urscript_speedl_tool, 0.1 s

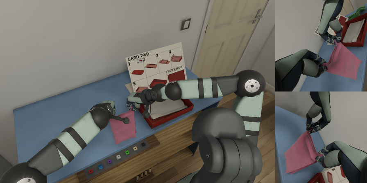R -21 653 536, -11 99 7, -83 -13 54, 0, tips 14 38 102, 16 49 105, 3 47 105, -11 43 102. L -112 641 490, 0 99 12, 3 12 -99, 0, tips 13 -34 103, 20 -44 105, 3 -44 105, -11 -39 102. Base. Camera 911, 0 71 71, 100 0 0

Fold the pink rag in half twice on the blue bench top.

speedl(in_tool([0.009, -0.013, 0.036, 0.00, 0.00, 0.00]), a=5) # right
rq_move(255) # right
set_thumb([0.000, 0.000, 0.000]) # right
set_index([0.000, 0.000, 0.000]) # right
set_middle([0.000, 0.000, 0.000]) # right
set_ring([0.000, 0.000, 0.000]) # right
speedl(in_tool([0.002, 0.021, 0.041, 0.00, 0.00, 0.00]), a=5) # left
rq_move(255) # left
set_thumb([0.000, 0.000, 0.000]) # left
set_index([0.000, 0.000, 0.000]) # left
set_middle([0.000, 0.000, 0.000]) # left
set_ring([0.000, 0.000, 0.000]) # left
set_base([0.000, 0.000, 0.00])
